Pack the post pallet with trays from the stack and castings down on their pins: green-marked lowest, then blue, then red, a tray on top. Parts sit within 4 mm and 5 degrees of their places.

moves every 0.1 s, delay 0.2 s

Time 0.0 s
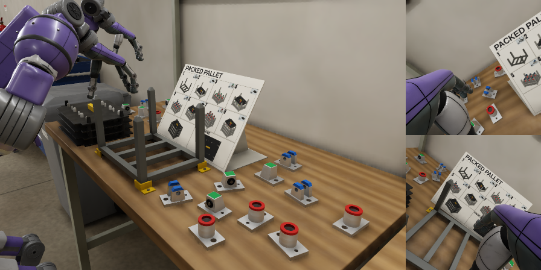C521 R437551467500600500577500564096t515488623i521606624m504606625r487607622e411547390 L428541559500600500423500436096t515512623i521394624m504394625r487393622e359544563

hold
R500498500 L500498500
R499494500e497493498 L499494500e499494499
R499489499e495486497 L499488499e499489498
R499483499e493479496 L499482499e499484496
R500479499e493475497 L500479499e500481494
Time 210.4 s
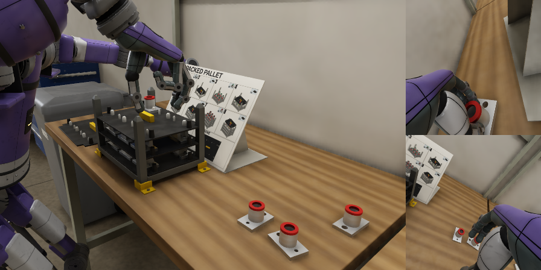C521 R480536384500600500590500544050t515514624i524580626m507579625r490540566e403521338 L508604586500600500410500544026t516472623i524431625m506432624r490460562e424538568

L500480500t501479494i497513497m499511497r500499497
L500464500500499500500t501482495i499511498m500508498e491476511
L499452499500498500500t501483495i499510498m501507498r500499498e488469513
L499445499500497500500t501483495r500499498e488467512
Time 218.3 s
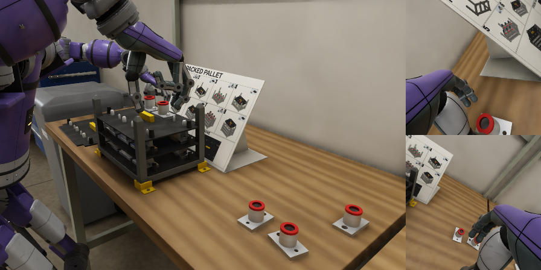C521 R480536384500600500590500544050t515514624i524580626m507579625r490540566e403521338 L450592585500600500400500506054t515488624i524418625m506419625r490460566e353534585

L500511500
L501521500500499501500e506492503
L501526500e508491503
L500523499e508492503
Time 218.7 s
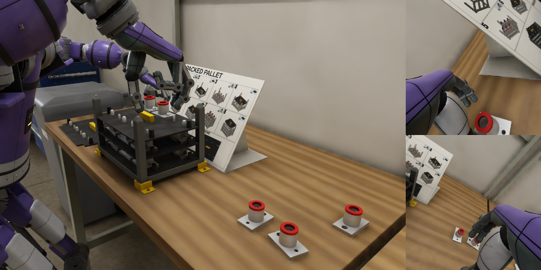C521 R480536384500600500590500544050t515514624i524580626m507579625r490540566e403521338 L450595585500600500400500506054t515488624i524418625m506419625r490460566e353534585

L500517500e506494502
L500511500e504495502
L500505500
hold
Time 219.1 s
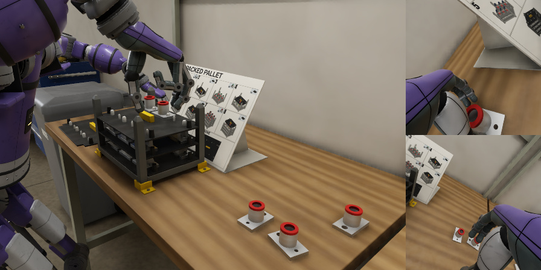C521 R480536384500600500590500544050t515514624i524580626m507579625r490540566e403521338 L450603585499600500400499505054t515488624i524418625m506419625r490460566e356530586

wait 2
Lt500497500i500503500m500502500
Lt500491500i500508500m500508500
Lt500488500i500512500m500511500
Lt500489500i500512500m500511500
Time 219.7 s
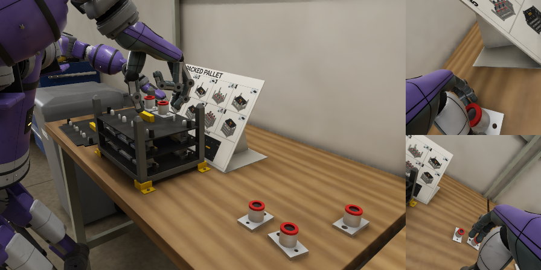C521 R480536384500600500590500544050t515514624i524580626m507579625r490540566e403521338 L450604585499600500400499505053t515487624i523419625m506419625r490460566e357530587

Lt500497500i500502500m500501500
Lt501487497i499505498m500504498r500500498
Lt502473491i499511496m499510496r500500497
Lt504464486i498517495m499516494
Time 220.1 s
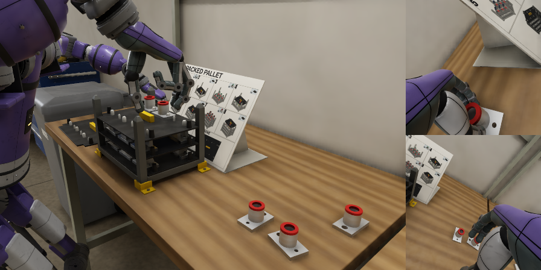C521 R480536384500600500590500544050t515514624i524580626m507579625r490540566e403521338 L450604585499600500400499505031t515477624i524431626m506430625r490460566e357530587

Lt503468487i498517495r500500497
Lt504466486i498520494m500519493r500500497
L500498500i498521494m500520493
L500488500r500500497
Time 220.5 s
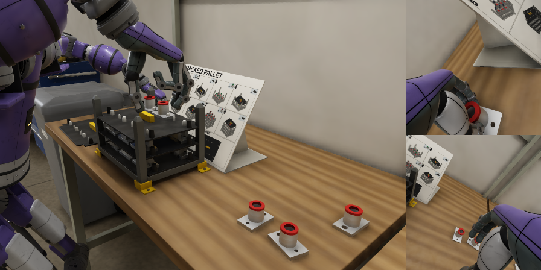C521 R480536384500600500590500544050t515514624i524580626m507579625r490540566e403521338 L450604585499600500400499505026t516472623i523431625m506430624r490460563e357530587

L501477498500499499500t503468487i497517495m499517494
L502466494500495499500t503473490i497514496m499514495r500499497
L503460490500491500500t502479493i498511497m499511496r500499497
L504464488500490501500t502483495i498509498m499509497
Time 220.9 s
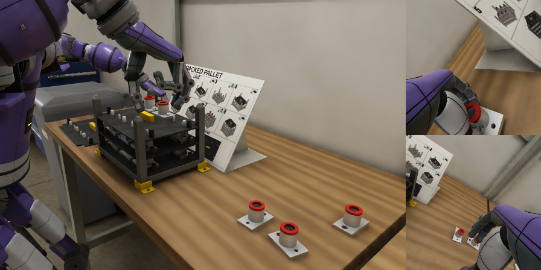C521 R481536384500600500590500544050t515514624i524580626m507579625r490540566e403521338 L450600585500600500400500505026t515473624i524433625m507431625r490460559e355530586

L505473488500491500500t502486496i499507498m499508498r500499498
L503487492t501487497m500507498
Lr500498499
Lt502481494i499510497m500510496
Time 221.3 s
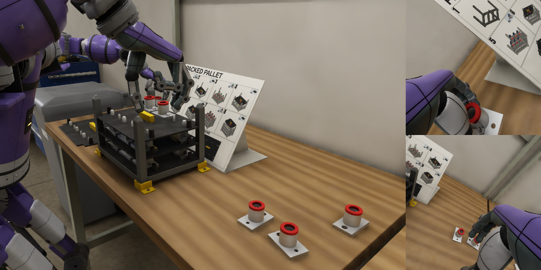C521 R480536384500600500590500544050t515514624i524580626m507579625r490540566e403521338 L452586580500600500400500492027t515474624i524432625m506431625r490459556e354529586

Lt502477493i498511497m499511496
Lt503475492m499512496
L500499500t503473491i498513496m500514495
Li498514496m500514495
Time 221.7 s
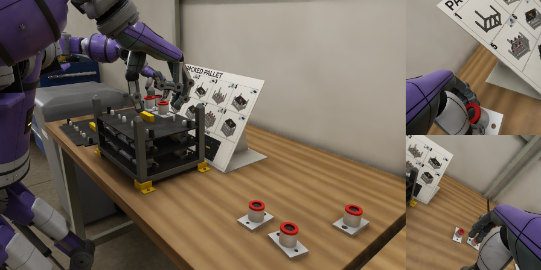C521 R480536384500600500590500544050t515514624i524580626m507579625r490540566e403521338 L452585579500600500400500491027t515474624i524433625m506432625r490457555e354529586

B499497503
B499493506
Lt502476492i499512497m500512496 B499489509
Lt502477493i499511497m500511496 B498485511
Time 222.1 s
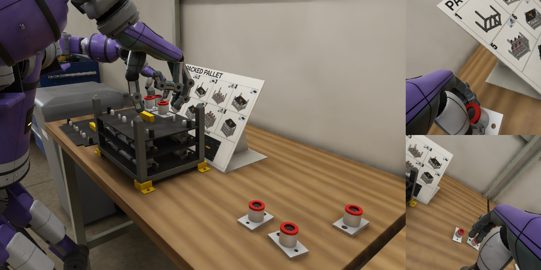C521 R481536385500600500590501544050t515514624i524580626m507579625r490540566e403521338 L452585579500600500400500490026t515474624i523433625m506432625r490457555e353529586

Lt502479494i499510498 B497482513
Lt502480494m500510496 B497479516
Lt502482495i498509498m500510497 B497476519
Lt502483495m500509497 B496473521
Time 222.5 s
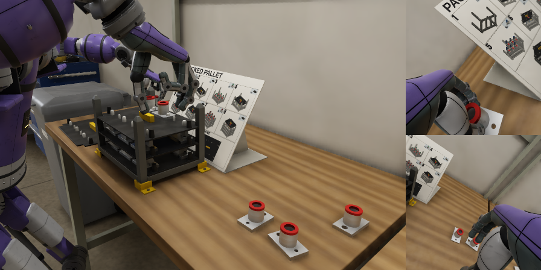C521 R483536382500600500588501547050t515514624i524580626m507579625r490540566e407521333 L448585576500600500401500487026t515474624i524433625m506432625r490457555e350529579

Lt501484496i499508498m499508497 B496470523
Lt501485496i499507498 B496468525
B496466528
B495464529
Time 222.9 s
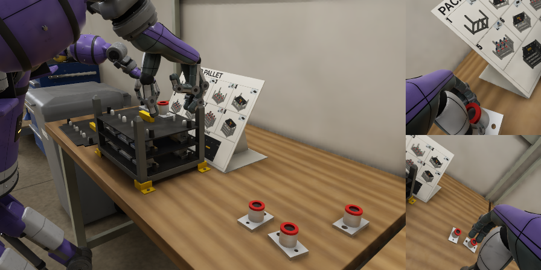C521 R488536378500600500585501552050t515514624i524580626m507579625r490540566e415521325 L442585570500600500402500482027t516474624i524433625m506432625r490457555e343529567

Lt501483496i499508498 B495462530
Lt502481495i499509498m500509497 B495461530
B495459532
B494458533
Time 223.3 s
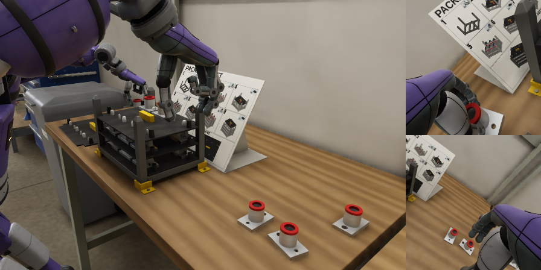C521 R495536373500600500581501559050t515514624i524580626m507579625r490540566e426521315 L433584561500600500404500474027t515474624i524433625m506432625r490457555e335529550

Lt501482495 B495459532
L500500500t501483495 B495459532
Lt501484496i498508498m500508497 B495460531
Lt501485496 B495460532
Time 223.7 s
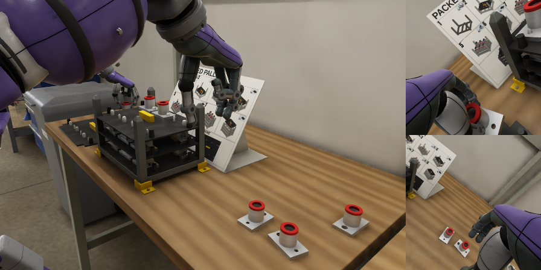C521 R503536368500600500575501566050t515514624i524580626m507579625r490540566e440521303 L424584549500600500406500465027t516474624i524433626m506432625r490457555e328529529

B495460531
B495462530
Lt501484496 B495464528
B495467526
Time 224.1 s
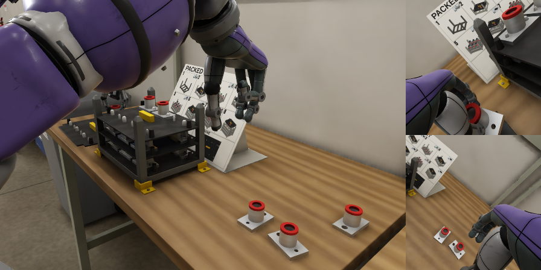C521 R511536364500600500569501573050t515514624i524580626m507579625r490540566e455521294 L417585537500600500410500456027t515474624i523433626m506432625r490457555e322529509

B496469525
B496471523
B497474521
B497476518
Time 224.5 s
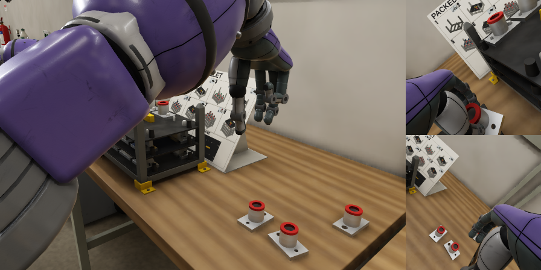C521 R519536361500600500563500578050t515514624i524580626m507579625r490540566e468521287 L411585526500600500414500450027t515474624i523433626m506432625r490457555e319529491

B497480515
B497483513
B498487511
B499490508
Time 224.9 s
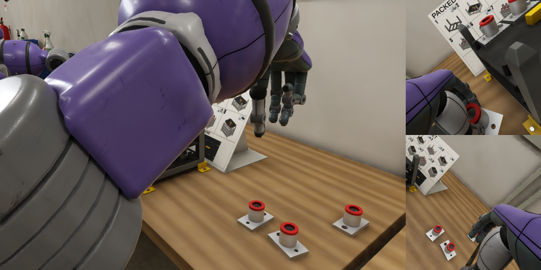C521 R525537360500600500559501581050t515514624i524580626m507579625r490540566e478521283 L408585518500600500417500445027t515474624i523433626m506432625r490457555e318529478

B499494505
hold
hold
hold
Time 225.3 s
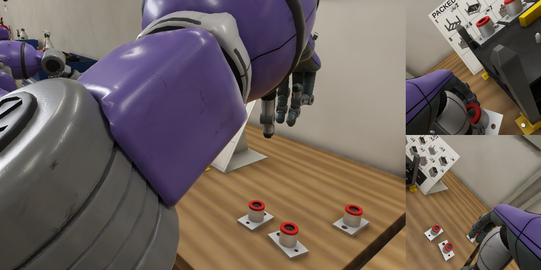C521 R527537359500600500557500582050t515514624i524580626m507579625r490540566e482521281 L407585515500600500418500443027t515474624i523433626m506432625r490457555e318529473

hold
hold
hold
hold
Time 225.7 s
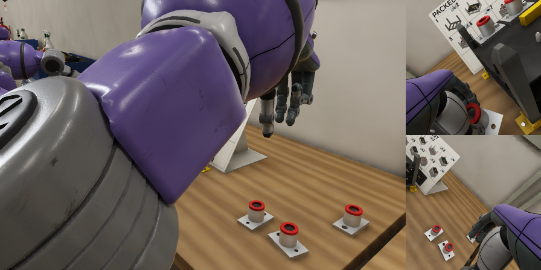C521 R527536360500600500557500582050t515514624i524580626m507579625r490540566e482521281 L406585515500600500418500443027t515474624i523433626m506432625r490457555e318529473

L500497500500499500500
L500482500500493500500
L502465500500487500500
L505454499500483500500
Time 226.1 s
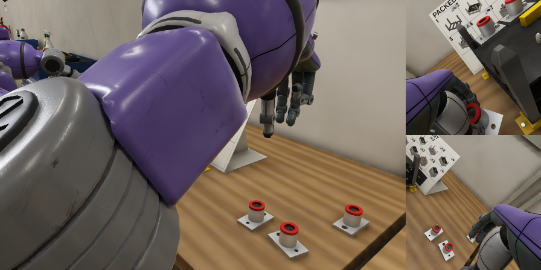C521 R527536359500600500557500582050t515514624i524580626m507579625r490540566e482521281 L406584515500600500419500442027t515474624i523433626m506432625r490457555e318529473

L510453498500481500500
L519455498500480501500
L529460495500480501500
L538470490500480501500
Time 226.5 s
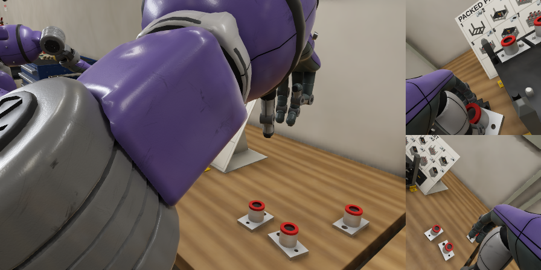C521 R527536359500600500557500582050t515514624i524580626m507579625r490540566e482521281 L409566515500600500436500423027t515474624i523433626m506432625r490457555e320527475

L541479483500480501500
L536485471500480500500e550476522
Re500500500 L527490461501480500500e546476516
L518500457501480500500
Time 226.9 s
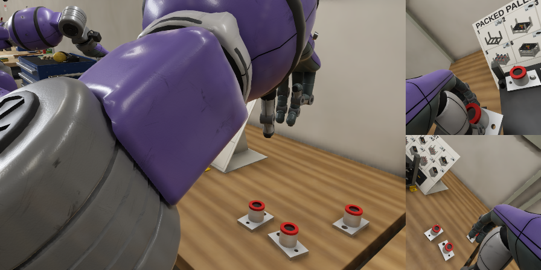C521 R527537359500600499557501582050t515514624i524580626m507579625r490540566e482521281 L424554509499600500460499408027t515474624i523433626m506432625r490457555e337520486

L511513461500481501500
L506519474499484500500
L502524488499488500500
L499516497499493500500
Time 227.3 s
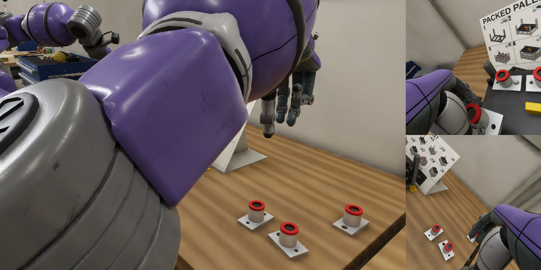C521 R527536359500600500557500582050t515514624i524580626m507579625r490540566e482521281 L431556493499600501486501401027t515474624i523433626m506432625r490457555e354512491

L499506499
Lt500484496
hold
L501501500
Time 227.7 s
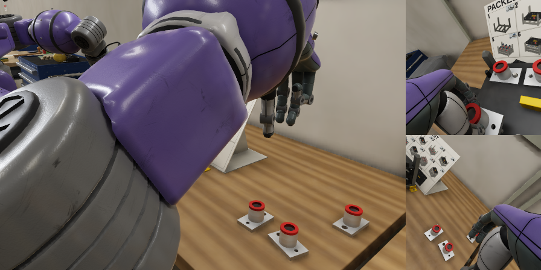C521 R527536359500600500557500582050t515514624i524580626m507579625r490540566e482521281 L431561492499600500495500400027t515474624i523433626m506432625r490457555e359514492

L500505501500500499500
L500509501500500498500
L500512501500501498500
L500512500
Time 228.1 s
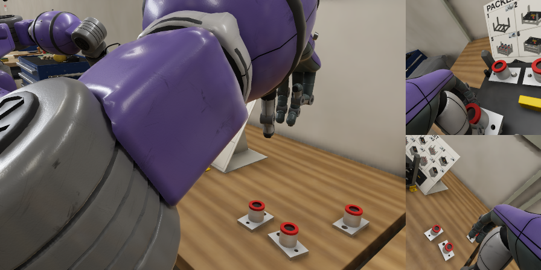C521 R527537359500600500557500582050t515514624i524580626m507579625r490540566e482521281 L431563492500600500495500400027t515474624i523433626m506432625r490457555e359514492

L500512500
L500510500
L500507500
hold
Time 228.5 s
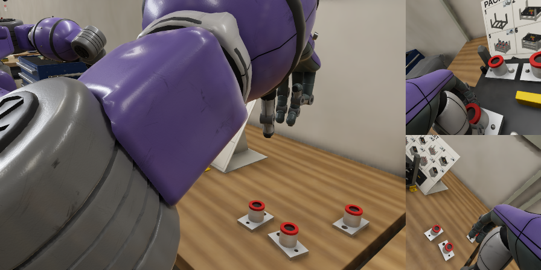C521 R527536359500600500557500582050t515514624i524580626m507579625r490540566e482521281 L431568492501600500494500400027t515474624i523433626m506432625r490457555e358516493

hold
R508510511500506500500t500498500i500502500m500502500 Lt500492498i500504499m500504499
R516520523500512500500 L500500500t500501500i500501500m500501500
R522528532500516500500 L500499500i500499500m500499500
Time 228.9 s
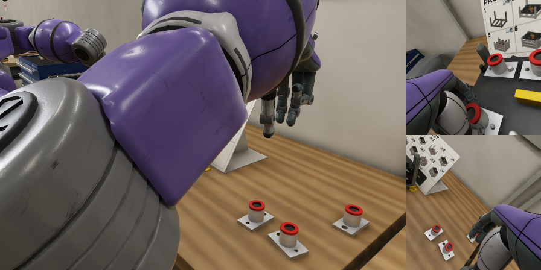C521 R527537359500600500557500582050t515514624i524580626m507579625r490540566e482521281 L431569492501600500494500400027t515474624i523433626m506432625r490457555e358517493

R525531534500518500500 L500497500t500502500i499498500m500498500
R526533534500519499500 L499488500t500502500i500498500m500498500
R527533533500519499500 L498479501t500502500i500497500m500497500e497489498
R529533532500520499500 L496475502500507500500t500508500i500491500m500492500r500502504
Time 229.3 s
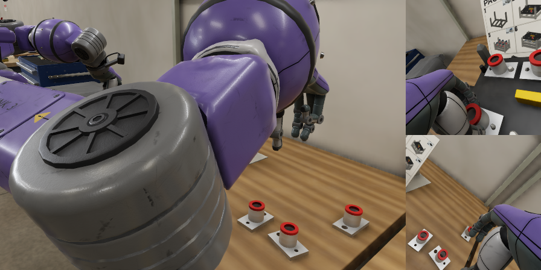C521 R536548372499600499574501567054t515513624i524582626m507581625r490540566e490523289 L431568492501600500494500400031t515477624i523431626m506430625r490457555e358517493

R531533530500520499500 L495477504500515500500t500508500i500491500m500492500r500503506
R533534528500520499500 L493480505500520500500r500502507
R534534525500519499500 L491482506500520500500r500501506
R536534521500519499500 L489483506500520500500r500500505
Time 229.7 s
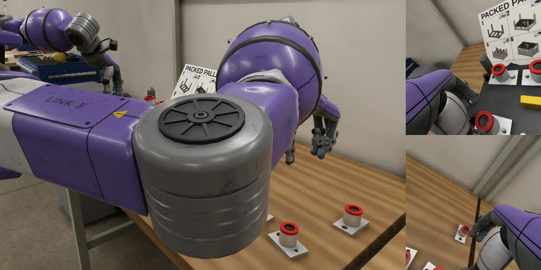C521 R549562385499600499590501544054t515512624i524582626m507581625r490540566e500527303 L430558493501600500480500402047t515484624i523422626m506422625r490459560e353514491

R539533518500519499500 L488484507500520500500
R540533516500519499500e510511540 L487485508500520500500
R541533514500520498500e508510543 L487484509500520500500
R541531512500519498500e505510545 L487485509500520500500
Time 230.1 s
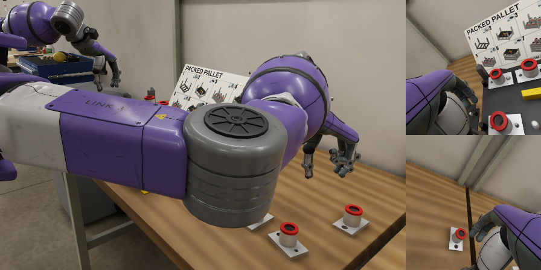C521 R564576393499600500598502518054t515512624i524582626m507581625r490540566e506533319 L425551496501600500453500412050t515486624i523421626m506421625r490459566e341517487

R538528511500517498500 L487485509500520500500
R531524509500514499500 L487487508500520500500
R523518506500511499500 L487486508501519500500
R513510503 L486485508501520500500
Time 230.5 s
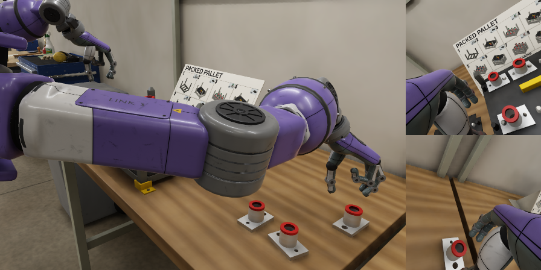C521 R579588398499600500600501493054t515512624i524582626m507581625r490540566e508537338 L420545499500600499430500428050t515486624i523421626m506421625r490459566e331520483

R505503501 L486485508500520500500
R501500500500501499500 L486486508500520501500
L488487508500518501500
L493492505500512500500
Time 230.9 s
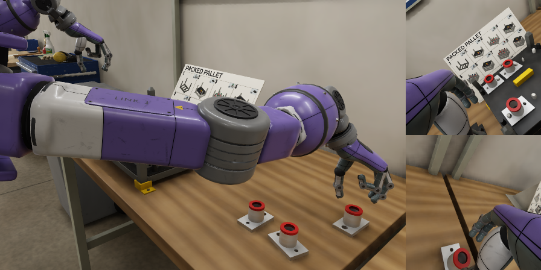C521 R584592400500600500599500486054t515512624i524582626m507581625r490540566e508539348 L414539502501600500413501451050t515486624i523421626m506421625r490459566e326522480

hold
hold
L500500500
R500501499
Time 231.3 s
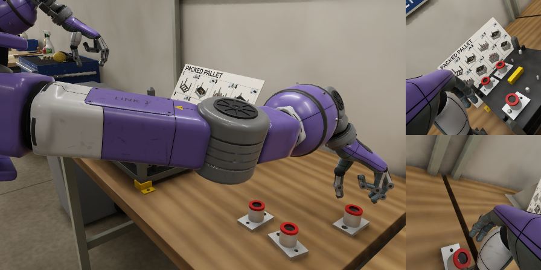C521 R584592400500600500599500485054t515512624i524582626m507581625r490540566e508539348 L411536504501600500407501464050t515486624i523421626m506421625r490459566e325523479

R500511499
R500522498501499500500
R500527499
R501523499
R500517501
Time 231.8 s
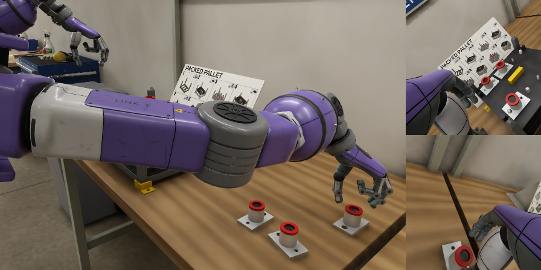C521 R584596399500600500599500486054t515512624i524582626m507581625r490540566e507541348 L411536504500600500407500464050t515486624i523421626m506421625r490459566e325523479

R500511500
hold
hold
R500500500
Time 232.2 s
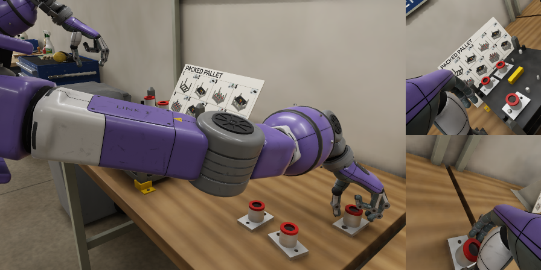C521 R584604399500600501599500486054t515512624i524582626m507581625r490540566e506545349 L411536504500600500407500464050t515486624i523421626m506421625r490459566e325523479

hold
Rt500503500i500497500m500497500
Rt500509500i500492500m500492500
Rt500513500i500488500m500488500
Rt500511500i500488500m500488500
Rt500503499i499497499m500498499
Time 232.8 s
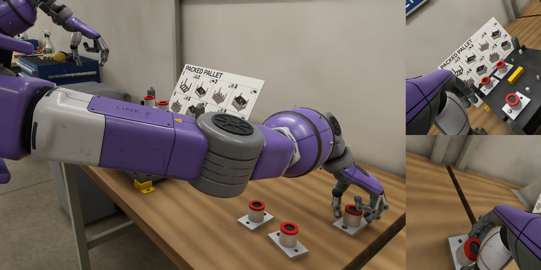C521 R584604399500600501599500486044t515517624i524577626m507576625r490540566e506545349 L411536504500600500407500464050t515486624i523421626m506421625r490459566e325523479

Rt501514496i499494498m499495497r500500498
Rt503528491i498487496m499489495r500500497
Rt504536486i498482495m499484494
Rt504533487i498481494r500500497
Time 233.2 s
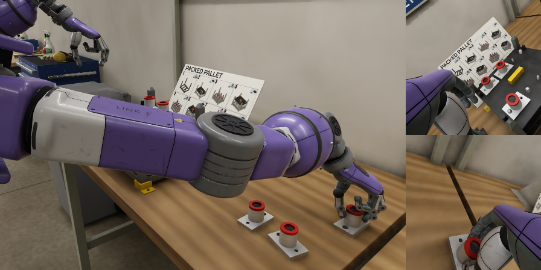C521 R584604399500600501599500486029t515526623i524570625m506569624r490540565e506545349 L412536504500600500407500464050t515486624i523421626m506421625r490459566e325523479

Rt504534486i498478494m500482494r500500497
R499498500i497478493
R495489500t503533487i497479494m500483494r500500497
R488479498500499500500t503529489i497484495m499486495
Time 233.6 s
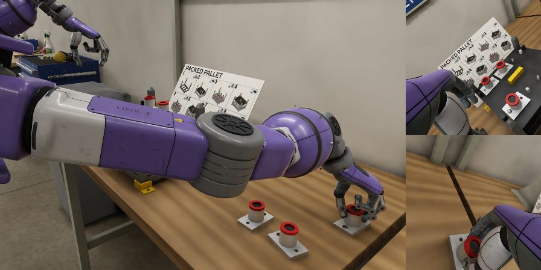C521 R584604399500600501599500486025t515528623i525569625m506567624r490540561e506545349 L411536504500600500407500464050t515486624i523421626m506421625r490459566e325523479

R474473496500494500500t502523493i498487497m499490496r500501497e504488462
R460474493500489500500t501517495i499490497m499493497
R450476491500485500500t501513497i499492498m500495498r500501498
R446479491500484501500t500510498i499494499m500496499r500501498
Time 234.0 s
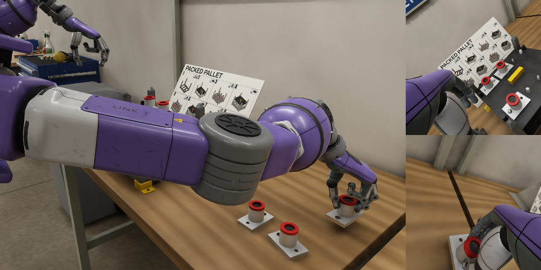C521 R577596398501600501600499491026t515527624i524569625m506567625r490541558e508542341 L412536504500600500407500464050t515486624i523421626m506421625r490459566e325523479

R445483491499484501500i499493499
R445483492499485501500t501515496i499491498m500494498r500501499
R445484493500485501500t501516495r500501500e492488469
R444484495500484502500t501518495i499489497m500492497
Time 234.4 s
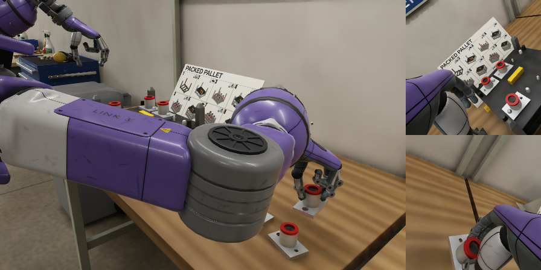C521 R555588394502600500599498513027t515526624i524569626m506567625r490542556e506539321 L412536504500600500407500464050t515486624i523421626m506421625r490459566e325523479

R443484497500484502500
R445484500500484501500t502519495i498488497m500491497
R445483505500484501500
R446483509499484501500
